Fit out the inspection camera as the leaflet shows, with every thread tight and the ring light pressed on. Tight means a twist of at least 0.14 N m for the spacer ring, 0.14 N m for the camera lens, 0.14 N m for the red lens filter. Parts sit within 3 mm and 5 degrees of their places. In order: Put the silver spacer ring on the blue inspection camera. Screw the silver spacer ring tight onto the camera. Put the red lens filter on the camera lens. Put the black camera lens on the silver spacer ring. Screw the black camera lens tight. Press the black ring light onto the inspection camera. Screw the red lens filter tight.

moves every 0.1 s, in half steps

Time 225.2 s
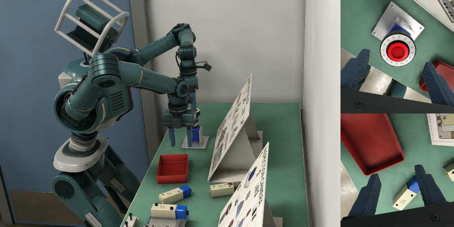C523 R492697628500600500597500475050e442608584 L504685698501600500518500402076e501634773

L469410495
L464430492
L468460493
L478484495
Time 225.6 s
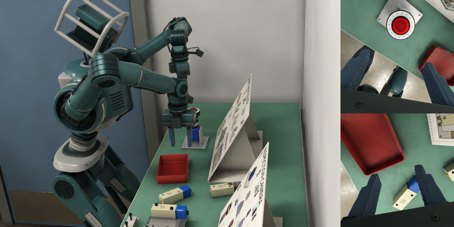C523 R492697628500600500597500475050e442608584 L496673696501600500518500402076e499627771

L487496498
hold
hold
hold
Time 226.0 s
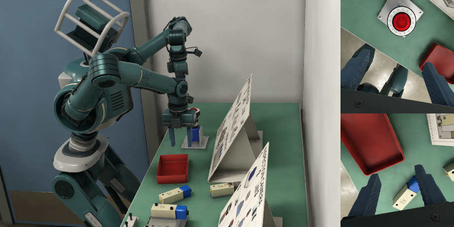C523 R492697628500600500597500475050e442608584 L495672696501600500518500402076e499626771

hold
hold
hold
hold
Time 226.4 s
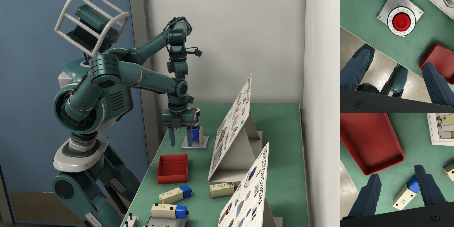C523 R492697628500600500597500475050e442608584 L496672696500600500518500402076e499626771

done
